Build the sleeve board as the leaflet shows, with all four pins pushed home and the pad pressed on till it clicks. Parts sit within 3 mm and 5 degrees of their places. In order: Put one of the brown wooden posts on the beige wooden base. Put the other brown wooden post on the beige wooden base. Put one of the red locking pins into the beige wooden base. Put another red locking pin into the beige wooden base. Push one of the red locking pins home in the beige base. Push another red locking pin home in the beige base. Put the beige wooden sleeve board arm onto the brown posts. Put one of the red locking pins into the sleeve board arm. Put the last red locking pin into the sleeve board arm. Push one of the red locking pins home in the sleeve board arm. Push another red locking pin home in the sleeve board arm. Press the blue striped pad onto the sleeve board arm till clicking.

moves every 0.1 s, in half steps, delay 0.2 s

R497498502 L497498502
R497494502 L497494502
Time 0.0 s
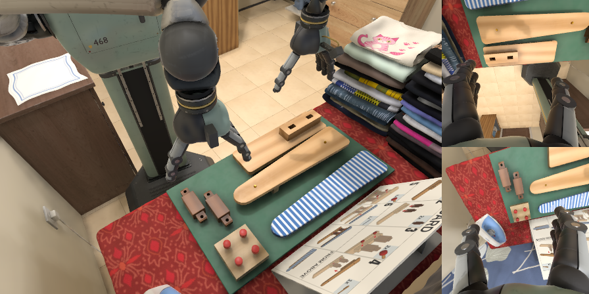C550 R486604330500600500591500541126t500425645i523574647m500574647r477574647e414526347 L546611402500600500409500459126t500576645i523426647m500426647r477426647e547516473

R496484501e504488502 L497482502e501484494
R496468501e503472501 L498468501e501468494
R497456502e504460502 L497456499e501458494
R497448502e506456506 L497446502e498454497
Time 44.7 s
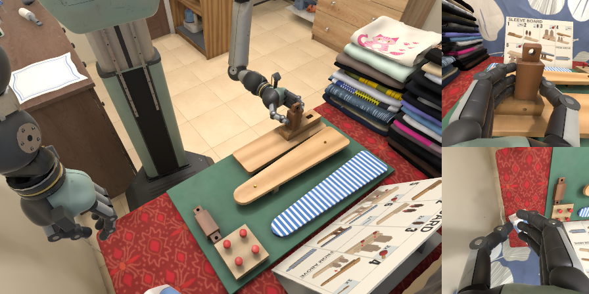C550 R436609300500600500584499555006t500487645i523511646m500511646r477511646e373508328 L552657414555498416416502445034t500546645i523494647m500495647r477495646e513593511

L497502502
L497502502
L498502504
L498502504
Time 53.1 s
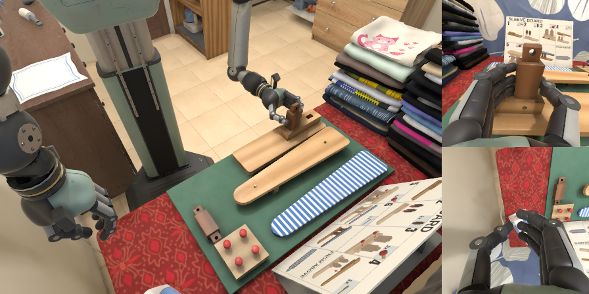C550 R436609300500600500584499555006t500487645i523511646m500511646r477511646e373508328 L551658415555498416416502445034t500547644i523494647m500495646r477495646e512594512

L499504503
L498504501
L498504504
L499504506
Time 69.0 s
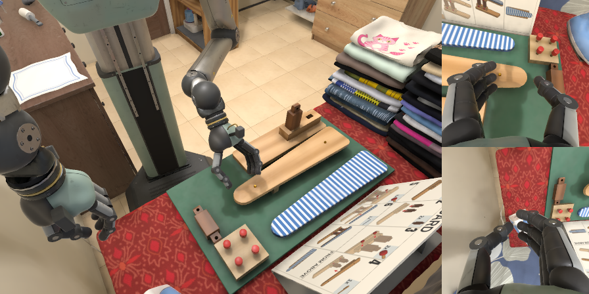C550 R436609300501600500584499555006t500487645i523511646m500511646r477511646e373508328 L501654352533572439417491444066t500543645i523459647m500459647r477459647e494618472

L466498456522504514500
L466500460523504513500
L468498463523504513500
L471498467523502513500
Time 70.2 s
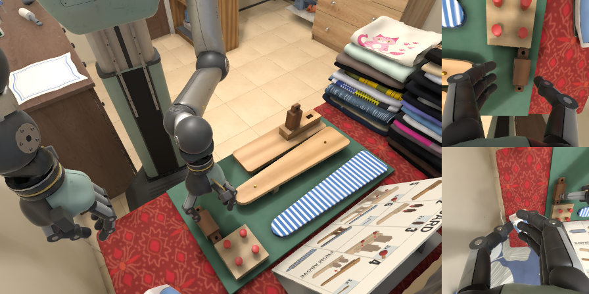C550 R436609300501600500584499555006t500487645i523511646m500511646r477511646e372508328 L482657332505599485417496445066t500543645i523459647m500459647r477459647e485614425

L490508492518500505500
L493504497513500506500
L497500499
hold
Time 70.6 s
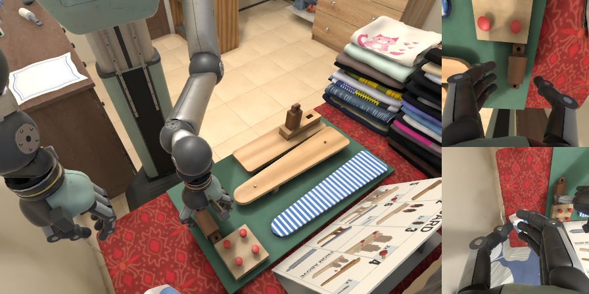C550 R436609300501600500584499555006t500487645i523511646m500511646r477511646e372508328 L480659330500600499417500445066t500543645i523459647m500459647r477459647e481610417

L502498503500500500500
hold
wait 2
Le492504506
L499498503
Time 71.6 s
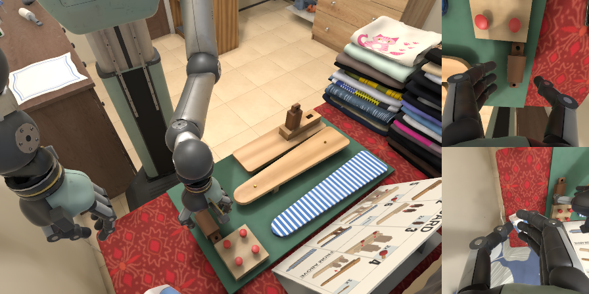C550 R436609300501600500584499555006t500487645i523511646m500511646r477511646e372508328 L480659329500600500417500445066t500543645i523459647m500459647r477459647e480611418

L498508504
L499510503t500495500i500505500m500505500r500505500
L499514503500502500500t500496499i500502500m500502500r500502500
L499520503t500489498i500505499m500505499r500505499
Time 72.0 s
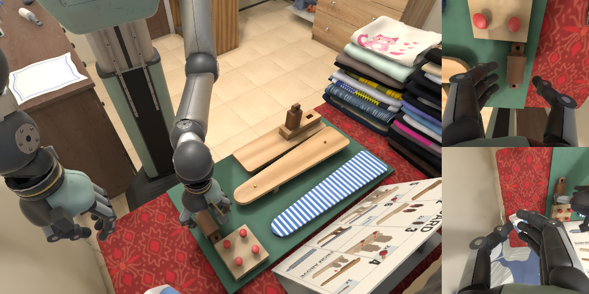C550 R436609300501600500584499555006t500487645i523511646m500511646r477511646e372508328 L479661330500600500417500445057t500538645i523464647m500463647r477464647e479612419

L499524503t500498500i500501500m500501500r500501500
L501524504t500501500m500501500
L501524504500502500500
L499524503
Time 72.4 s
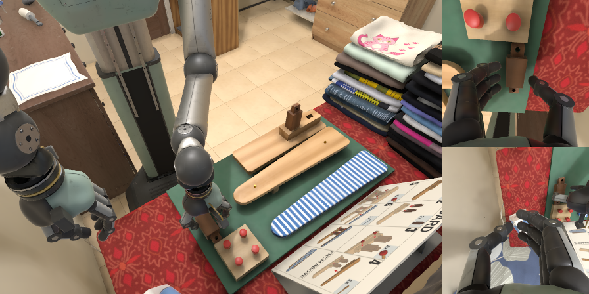C550 R436609300501600500584499555006t500487645i523511646m500511646r477511646e372508328 L479666330500600500416500445050t500534645i523466646m500466646r477466646e478612420

L501524502
L501522502
L501518502
L499512503
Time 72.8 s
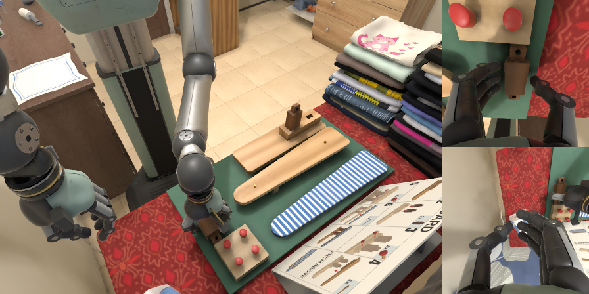C550 R436609300501600500584499555006t500487645i523511646m500511646r477511646e372508328 L479672330500600501416500446052t500536644i523466647m500466646r477466647e477612420

L501508504
hold
L501500502
hold
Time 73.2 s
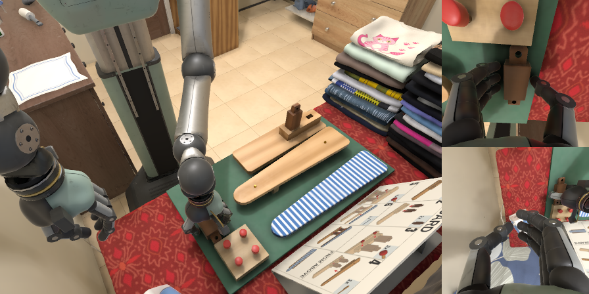C550 R436609300501600500584499555006t500487645i523511646m500511646r477511646e372508328 L479674330500600501416500446052t500536644i523466647m500466646r477466647e476612420

hold
hold
hold
L502498503
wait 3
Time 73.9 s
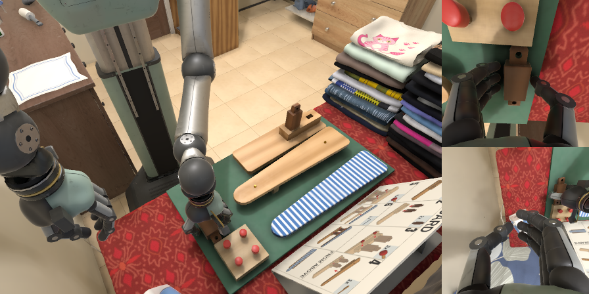C550 R436609300501600500584499555006t500487645i523511646m500511646r477511646e372508328 L480674330500600501416500446052t500536644i523466647m500466646r477466647e476612420

Lt500497500i500504500m500504500r500504500
Lt500496500i500505500m500505500r500505500
Lt500495500i500505500r500505500
Lt500496500i500505500m500505500r500505500
Lt500496500i500505500m500505500r500505500
Lt500496500i500505500r500505500
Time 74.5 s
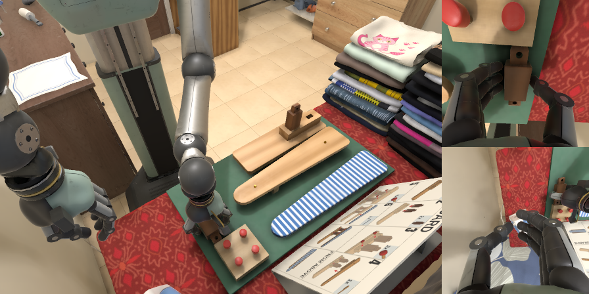C550 R436609300501600500584499555006t500487645i523511646m500511646r477511646e372508328 L479674330500600501416500446043t500532645i523471647m500471646r477471647e476612420

Lt500496500i500505500m500505500r500505500
Lt500501500i500502500m500504500r500505500
Lt500500501i500501500m500499500r500501500
Lt500490498i500504499m500503499r500504499
Lt500481495i500509498m500507498r500507498
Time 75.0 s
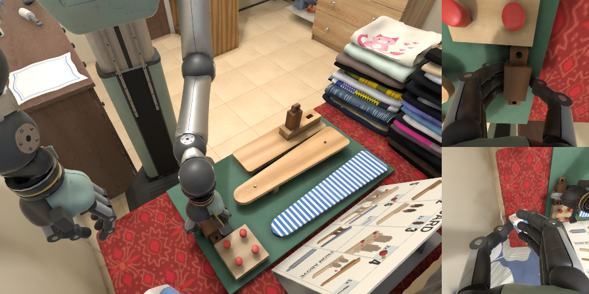C550 R436609300501600500584499555006t500487645i523511646m500511646r477511646e372508328 L480674330500600501416500446038t500531645i523475647m500475647r477476647e476612420

Lt500476492i500512497m500511497r500511497
Li500512496m500511497r500511496
L499494503t500478492i500514496m500513497r500513496
L499488503t500478492
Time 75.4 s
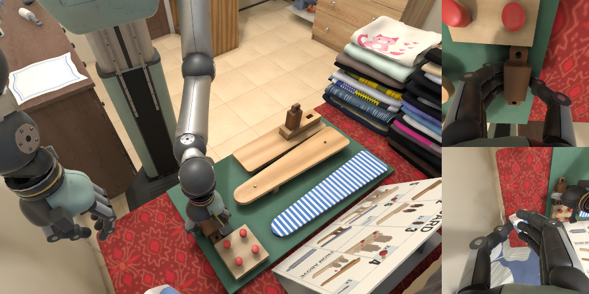C550 R436609300501600500584499555006t500487645i523511646m500511646r477511646e372508328 L479674330500600501416500446035t500528645i523475647m500475646r477476647e476612420

L501482504
L501476504
L502470506494500499500
L503466508489500498500
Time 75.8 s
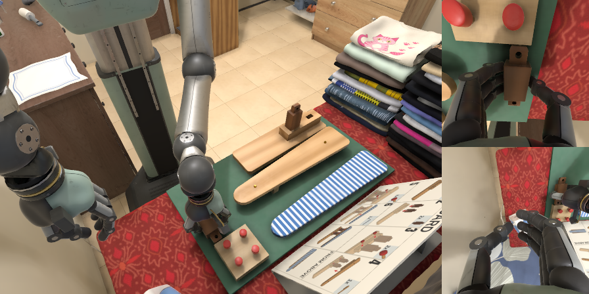C550 R436609300501600500584499555006t500487645i523511646m500511646r477511646e372508328 L479672330500600500416500446034t500528645i523476647m500476646r477476647e477612420

L502468511486500497500
L502470511482500495500
L503472512478500495500
L503474512476500497500
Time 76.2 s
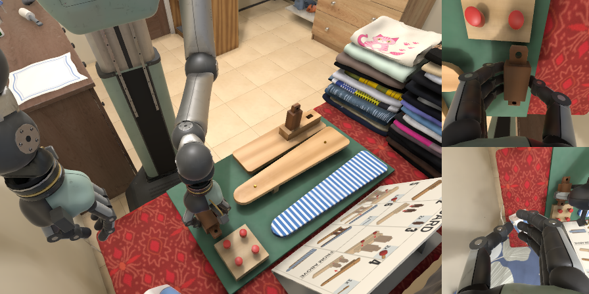C550 R436609300501600500584499555006t500487645i523511646m500511646r477511646e372508328 L480665331502600492416497446034t500528645i523476647m500476646r477476647e479615427

L505478516477500494500
L513480520477498494500
L518480524477498494500
L523478528476498492500
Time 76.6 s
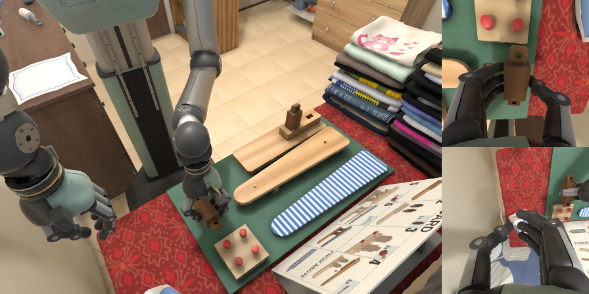C550 R436609300501600500584499555006t500487645i523511646m500511646r477511646e372508328 L481660333506597475415492447034t500528645i523476647m500476646r477476647e482619438

L528480534476498492500e535508571
L533482538477498491500
L535482542477498491500
L538482542477496491500
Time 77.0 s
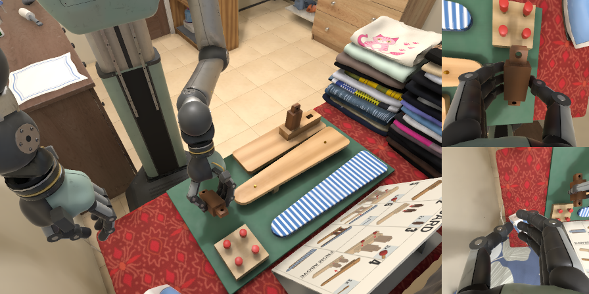C550 R436609300501600500584499555006t500487645i523511646m500511646r477511646e372508328 L486656339512590459416487448034t500528645i523476647m500476646r477476647e490620453

L539484544479496490500
L541484545481496489500
L543486546481496486500
L542488549481496486500
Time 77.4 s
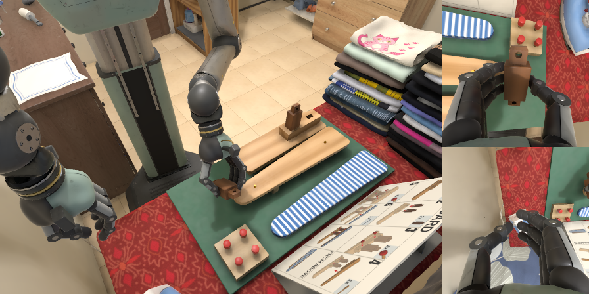C550 R436609300501600500584499555006t500487645i523511646m500511646r477511646e372508328 L495652348520581445416485448034t500528645i523476647m500476646r477476647e501617469

L542490549482494488500
L538492549482494488500
L535492546481496486500
L533492546481496486500
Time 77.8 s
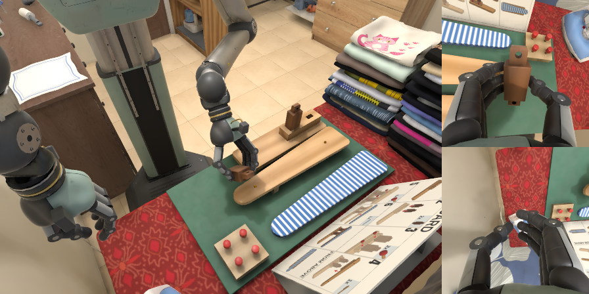C550 R436609300501600500584499555006t500487645i523511646m500511646r477511646e372508328 L504649358529571436417486447034t500528645i523476647m500476646r477476647e513610481

L531494547484496487500
L527496552485496488500
L526496557485496488500
L522496562484496487500
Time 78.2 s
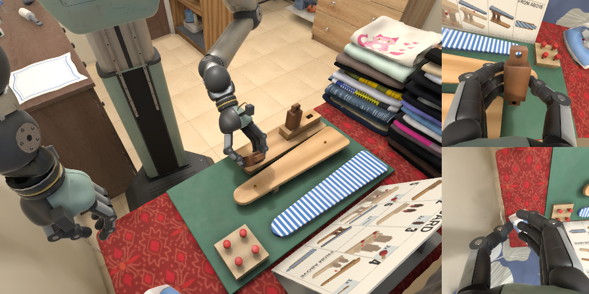C550 R436609300501600500584499555006t500487645i523511646m500511646r477511646e373508328 L512648368537559428417487446034t500528645i523476647m500476646r477476647e516604493

L519496564485496488500e508466545
L516496568485496488500
L518496567485496488500
L518498567487496487500
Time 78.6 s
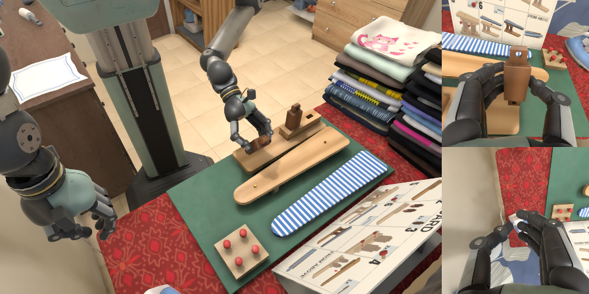C550 R436608300501600500584499555006t500487645i523511646m500511646r477511646e373508328 L517647381543547423417488446034t500528645i523476647m500476646r477476647e518596504

L520496566488496489500
L521496565488496489500
L525498563487496487500e510472522
L528500561487498487500
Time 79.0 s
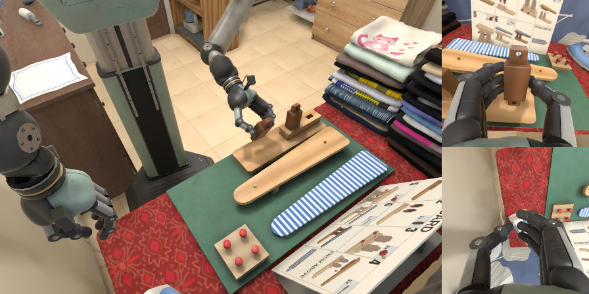C550 R436609300500600500584499555006t500487645i523511646m500511646r477511646e373508328 L521646395549536420417490445034t500528645i523476647m500476646r477476647e519589512

L532500556488498489500
L536500551489498488500
L539500548488498486500
L543500546488498486500
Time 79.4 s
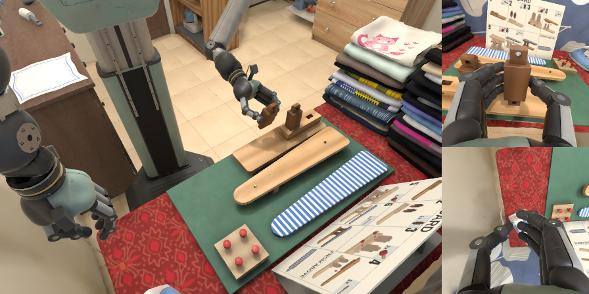C550 R436609300500600500584499555006t500487645i523511646m500511646r477511646e373508328 L528646408552524418417492445034t500528645i523476647m500476646r477476647e522583515

L544500545488498486500e485494517
L545500542488498486500
L545500542491500487500e486496514
L543500536492500488500e483498514
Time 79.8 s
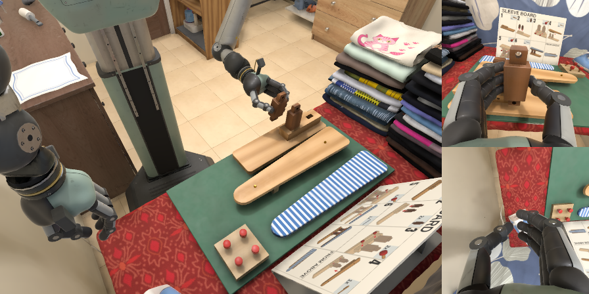C550 R436609300500600500584499555006t500487645i523511646m500511646r477511646e373508328 L537646417555512417417496444034t500528645i523476647m500476646r477476647e520581518

L542500535493500490500
L544500531494500492500
L544500526496500493500
L543500522
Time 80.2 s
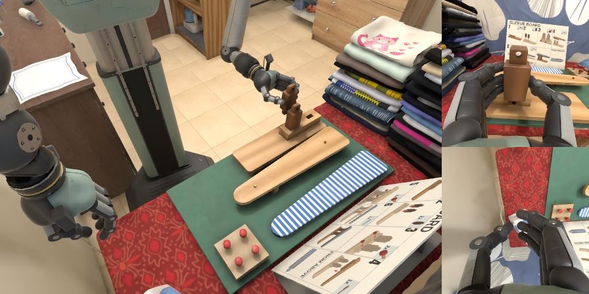C550 R436608300500600500584499555006t500487645i523511646m500511646r477511646e373508328 L547646425555502417417499445034t500528645i523476647m500476646r477476647e518581520

L538498518
L530498513500498500500
L523498506
L518500498
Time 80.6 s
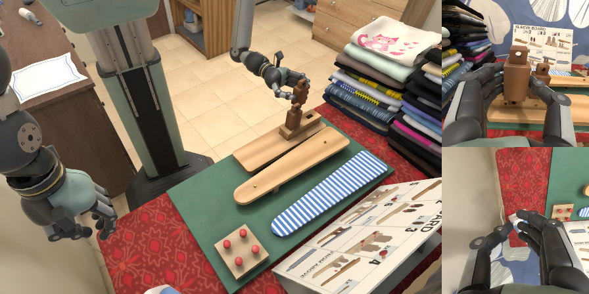C550 R436609300500600500584499555006t500487645i523511646m500511646r477511646e373508328 L556647430555500416416500445034t500528645i523476647m500476646r477476647e519579520

L517498489
L518498483
L518498481
L516498480
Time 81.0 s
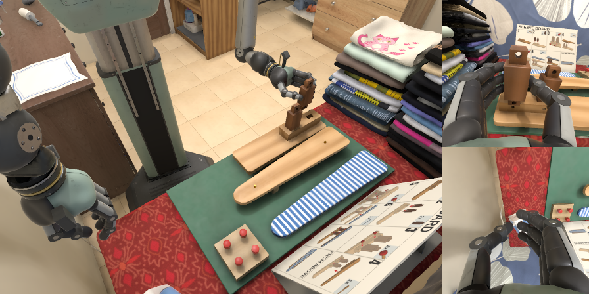C550 R436609300500600500584499555006t500487645i523511646m500511646r477511646e373508328 L561647428555500417417500445034t500528645i523476647m500476646r477476647e521580519

L512498482
L509498484
L503498491
hold
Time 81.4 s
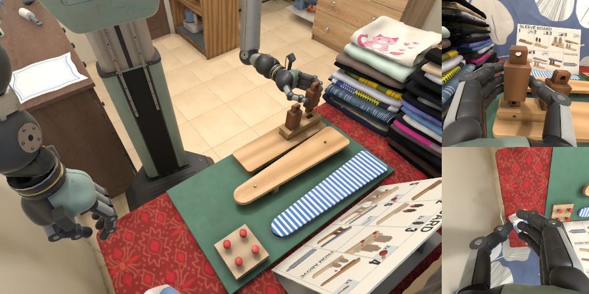C550 R436609300500600500584499555006t500487645i523511646m500511646r477511646e373508328 L565647424556500417417500444034t500528645i523476647m500476646r477476647e522581517

hold
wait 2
L496498501
L494498499
hold
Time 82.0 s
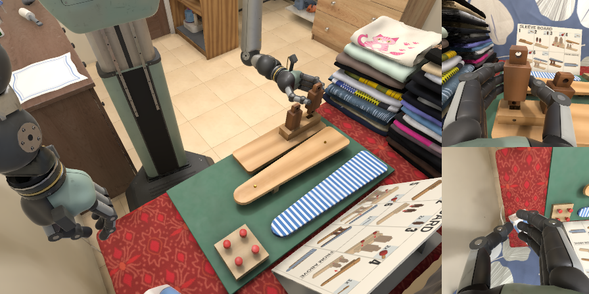C550 R436609300500600500584499555006t500487645i523511646m500511646r477511646e373508328 L565647423556500417417500444034t500528645i523476647m500476646r477476647e522581517

hold
hold
L497502499500502500500
L496506498
L496508498
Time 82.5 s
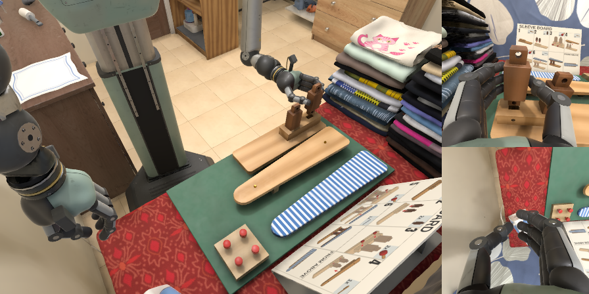C550 R436609300500600500584499555006t500487645i523511646m500511646r477511646e373508328 L565647423555500417417500445034t500528645i523476647m500476646r477476647e522581517

L496508498
L496504498502500499500
hold
hold
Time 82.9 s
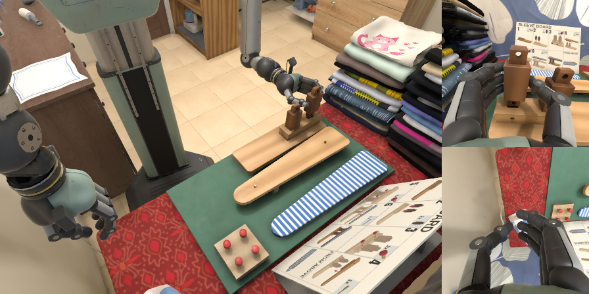C550 R436609300500600500584499555006t500487645i523511646m500511646r477511646e373508328 L564649422555500416416500445034t500528645i523476647m500476646r477476647e521583516

hold
L498500501
L498504501
L497506502
L497508502
L498508501
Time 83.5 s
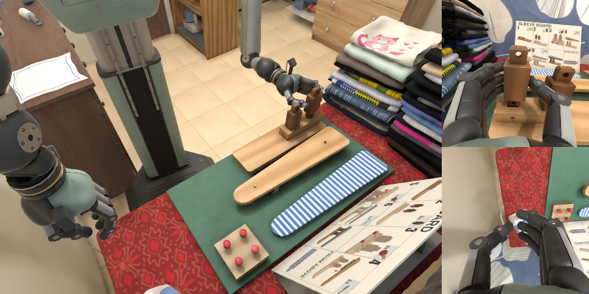C550 R436609300500600500584499555006t500487645i523511646m500511646r477511646e373508328 L564650422555501416416501445034t500528645i523476647m500476646r477476647e520584516

L497508499
L496506501
L496502501
L496502501
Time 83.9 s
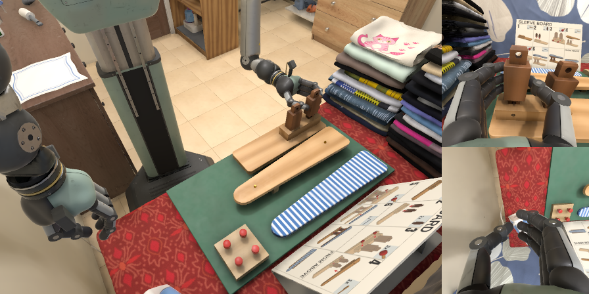C550 R436609300500600500584499555006t500487645i523511646m500511646r477511646e373508328 L565652422555501416416501445034t500528645i523476647m500476647r477476647e519585515

L497504499
L497504499
L496504501
L496504501
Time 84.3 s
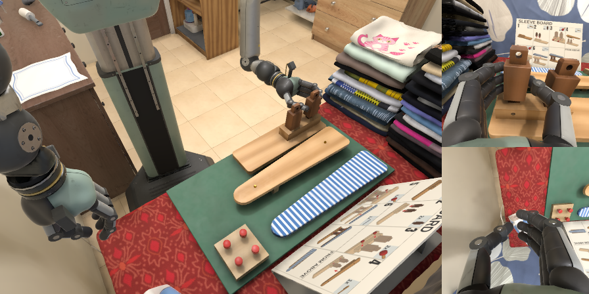C550 R436609300500600500584499555006t500487645i523511646m500511646r477511646e373508328 L565653422555501416416501445034t500527644i523476647m500476647r477476647e519586515

L496506501
L496506501
L497504499
L497504499
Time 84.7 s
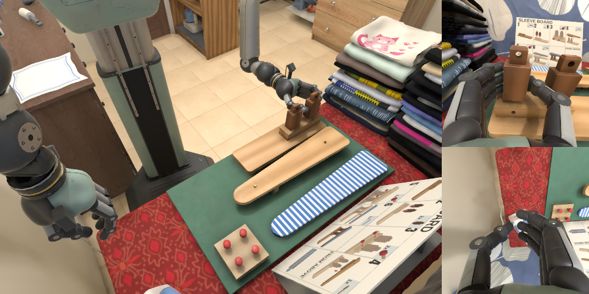C550 R436609300500600500584499555006t500487645i523511646m500511646r477511646e373508328 L564655422555501416416501445034t500527644i523476647m500476647r477476647e518588514

L496504501
L496504501
L496506501
L496506501
